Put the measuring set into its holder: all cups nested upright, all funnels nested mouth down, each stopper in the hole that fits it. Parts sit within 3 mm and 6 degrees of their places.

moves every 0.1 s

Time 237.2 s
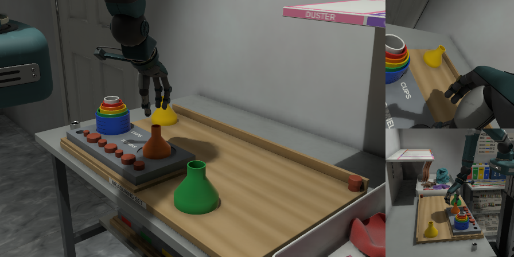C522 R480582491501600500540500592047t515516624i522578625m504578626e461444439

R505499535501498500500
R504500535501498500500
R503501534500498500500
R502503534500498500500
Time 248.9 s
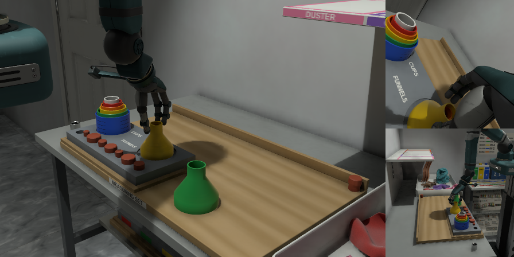C522 R481588477505600500540498592046t515516624i521577625m504577625e465448440

R500488499
R500489499
R501490500
R501492501
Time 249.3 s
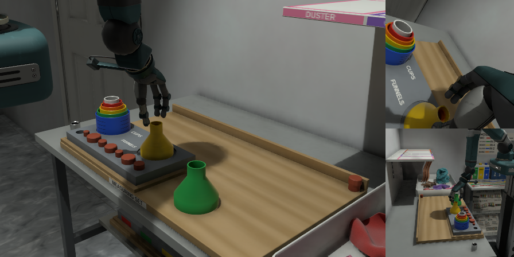C522 R481583477505600501540498591046t515516624i521577625m504577625e464443437

R500495501
hold
hold
hold
R503500496500501500500t500495500i500505500m500505500
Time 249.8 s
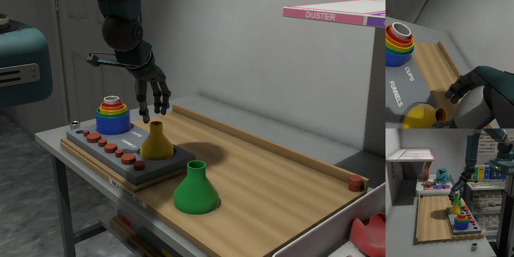C522 R481581477505600500540498592046t515516624i521577625m504577625e463442437

R506501492500502500500
R508501487500504500500t500496500
R510501482500505501500m500501500
R513501477500507501500
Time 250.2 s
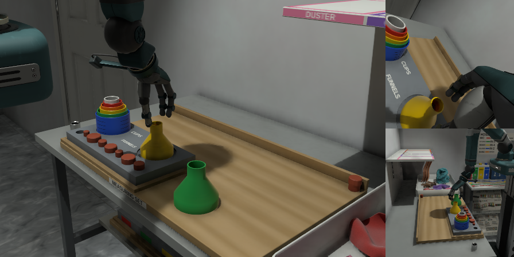C522 R484582472504600500545498589055t515512624i521582625m504582625e466442435

R515502474500508501500
R515503472500509501500
R515503471500509501500
R515501472500510502500
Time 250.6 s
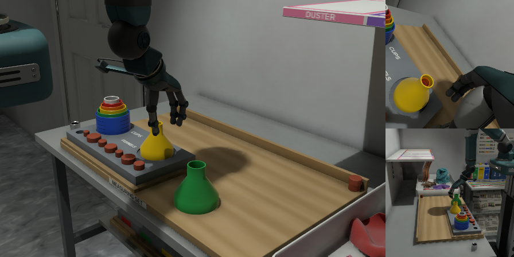C522 R489583462503600500555498583055t515512624i521582625m504582625e472442431

R514500472500510502500
R515500472500510501500
R516501471500510501500
R516501472500510501500
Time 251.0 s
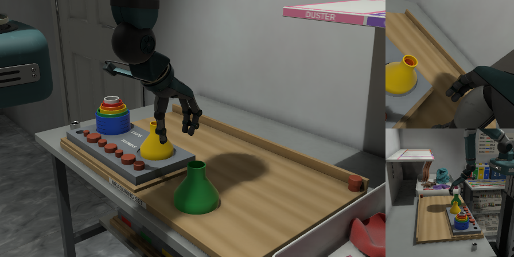C522 R496583449500600501568500573055t515512624i521582625m504582625e479442425

R516501472500509500500
R517501471499509500500
R517502471499509500500
R514508476500508500500
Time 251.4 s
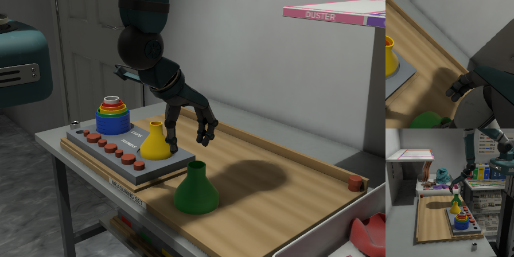C522 R503584437499600500578500563055t515512624i521582625m504582625e486442419

R510515483500506500500
R506518490
R503517495
R501514497
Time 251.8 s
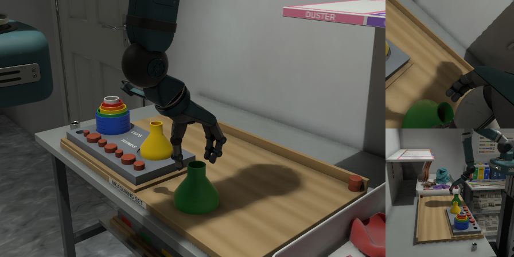C522 R506591432499600500581500558055t515512624i521582625m504582625e492450418

R500510499500500500500
R500505500
hold
hold
Rt500506500i500495500m500495500
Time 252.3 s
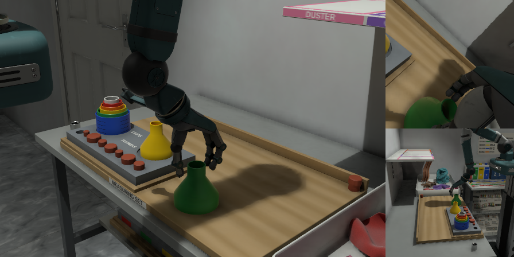C522 R506593432499600500581500558055t515512624i521582625m504582625e493453419

hold
Ri500495500m500495500
Rt500504500i500495500m500495500
Rt500504500m500495500
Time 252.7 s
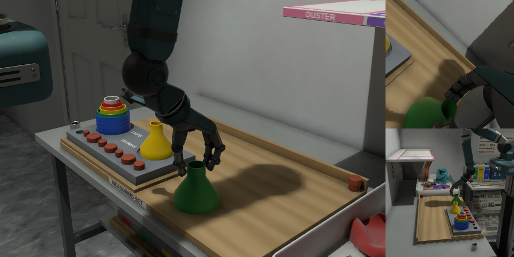C522 R506593432499600500581500558045t515517624i521576625m504577625e493453419

Ri500496500m500495500
Rt500504500i500496500m500495500
Rt500504500i500496500m500495500
Rt500504500i500496500m500495500
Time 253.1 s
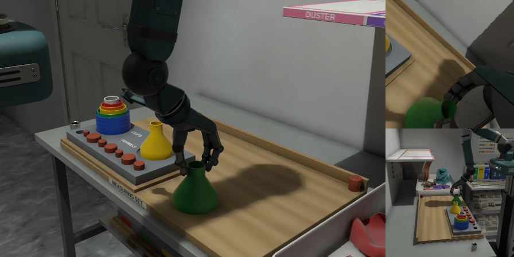C522 R506593432499600500581500558034t515521624i521570625m504570626e493453419

Rt500499500i500497501m500500499
Ri500496500m500500499
Ri500495500
Ri500497500
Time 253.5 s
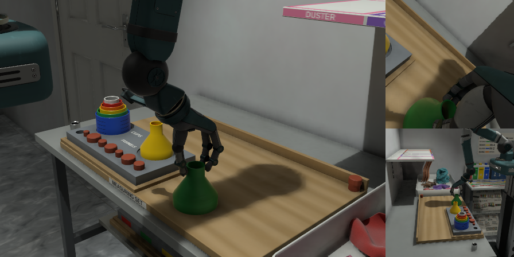C522 R506593432499600500581500558033t515520624i521567625m504570625e493453419

Rt501506499i500498499m500499500
Rt501510499i500497499m500498500
Rt501508499m500499500
R500496500
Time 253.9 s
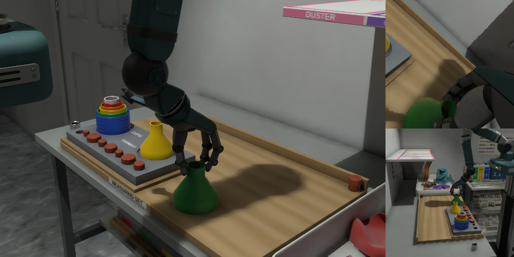C522 R506593432499600500581500558031t515522624i521567625m504569625e493453419

R500492500t500507499i500495499m500498499
R500486501t500508498i500494498m500497499
R499481503500499500500t500509498i500493498
R498478508500497500500m500496499
